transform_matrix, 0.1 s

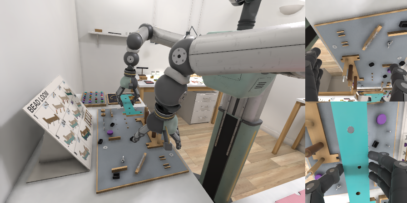R 501 -249 147, 7 -1 -100, 99 -15 7, 44, tips 0 -31 145, 23 30 146, 0 30 146, -23 31 146. L 498 104 148, -15 -38 -91, 93 -36 0, 126, tips 0 76 145, 23 -74 147, 0 -74 147, -23 -74 147. Camera 720 466 456, -43 -82 -37, -90 43 9
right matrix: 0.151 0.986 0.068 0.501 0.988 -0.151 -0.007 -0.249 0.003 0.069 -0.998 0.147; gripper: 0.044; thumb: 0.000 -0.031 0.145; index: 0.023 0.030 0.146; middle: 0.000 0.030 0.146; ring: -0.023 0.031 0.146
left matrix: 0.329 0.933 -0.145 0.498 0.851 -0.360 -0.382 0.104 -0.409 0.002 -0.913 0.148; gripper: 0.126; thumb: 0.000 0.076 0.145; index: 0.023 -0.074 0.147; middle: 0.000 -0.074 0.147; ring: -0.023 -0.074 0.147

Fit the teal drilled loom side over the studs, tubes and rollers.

right matrix: 0.151 0.985 0.082 0.499 0.988 -0.151 -0.007 -0.248 0.006 0.082 -0.997 0.155; gripper: 0.029; thumb: 0.000 -0.021 0.142; index: 0.023 0.024 0.145; middle: 0.000 0.025 0.145; ring: -0.023 0.025 0.145
left matrix: 0.329 0.933 -0.145 0.499 0.851 -0.360 -0.382 0.104 -0.408 0.002 -0.913 0.148
